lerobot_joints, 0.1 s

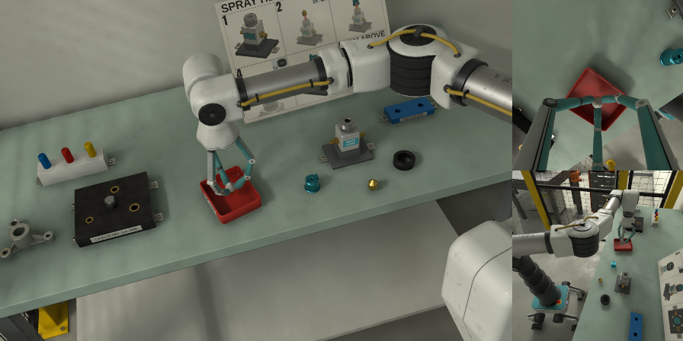R joints 90 -6 -93 67 88 -87 -114, 611 181 892, -1 0 -100, -99 -12 1, 16, tips 0 -14 199, 12 7 198, -13 7 199. Torso joints 341. Base. Camera -157 396 1769, 64 -23 -73, -45 -88 -12
{"j1.pos": 89.5, "j2.pos": -5.9, "j3.pos": -92.7, "j4.pos": 67.3, "j5.pos": 88.1, "j6.pos": -86.7, "j7.pos": -113.5, "grip.pos": 9, "thumb_x.pos": 0.0, "thumb_y.pos": -14.2, "thumb_z.pos": 198.9, "index_x.pos": 12.3, "index_y.pos": 7.3, "index_z.pos": 198.5, "middle_x.pos": -12.7, "middle_y.pos": 7.4, "middle_z.pos": 198.8, "t1.pos": 340.6, "forward.pos": 0.0, "left.pos": 0.0, "turn_left.pos": 0.0}

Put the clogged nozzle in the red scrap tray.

{"j1.pos": 88.4, "j2.pos": -5.9, "j3.pos": -93.3, "j4.pos": 67.3, "j5.pos": 87.3, "j6.pos": -85.7, "j7.pos": -113.5, "grip.pos": 1, "thumb_x.pos": 0.0, "thumb_y.pos": -5.3, "thumb_z.pos": 196.3, "index_x.pos": 1.4, "index_y.pos": 1.2, "index_z.pos": 194.5, "middle_x.pos": -0.8, "middle_y.pos": -0.5, "middle_z.pos": 193.8, "t1.pos": 340.7, "forward.pos": 0.0, "left.pos": 0.0, "turn_left.pos": 0.0}
